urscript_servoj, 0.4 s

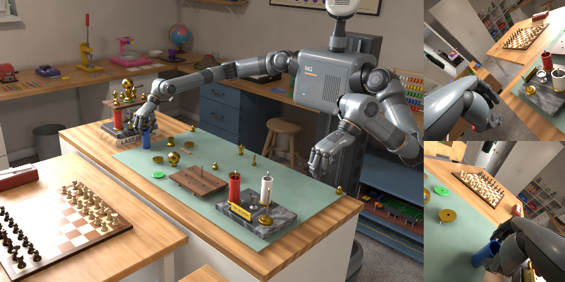R joints 18 73 -19 71 82 -46 -11, 587 -604 94, 2 0 -100, 100 2 2, 36, tips 17 21 123, 26 73 125, 6 74 124, -13 40 66. L joints 22 48 -1 116 50 -89 13, 580 312 251, 0 0 -100, -97 26 0, 20, tips 17 -29 123, 25 -65 125, 6 -65 124, -13 -40 67. Torso joints 634. Base. Camera 1521 832 799, -63 -66 -40, -73 68 2
servoj([0.3094, 1.2679, -0.3343, 1.2473, 1.4372, -0.7975, -0.1988]) # right
rq_move(160) # right
set_thumb([0.017, 0.021, 0.123]) # right
set_index([0.026, 0.073, 0.125]) # right
set_middle([0.006, 0.074, 0.124]) # right
set_ring([-0.013, 0.040, 0.066]) # right
servoj([0.3833, 0.8292, -0.0183, 2.0237, 0.8806, -1.5616, 0.2277]) # left
rq_move(203) # left
set_thumb([0.017, -0.029, 0.123]) # left
set_index([0.025, -0.065, 0.125]) # left
set_middle([0.006, -0.065, 0.124]) # left
set_ring([-0.013, -0.040, 0.067]) # left
set_torso([0.634])
set_base([0.000, 0.000, 0.0000])

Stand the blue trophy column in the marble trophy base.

rq_move(204) # right
set_thumb([0.017, 0.025, 0.124]) # right
set_index([0.026, 0.069, 0.125]) # right
set_middle([0.006, 0.071, 0.124]) # right
set_thumb([0.017, -0.028, 0.124]) # left
set_middle([0.006, -0.064, 0.124]) # left
set_base([0.000, 0.000, -0.0003])
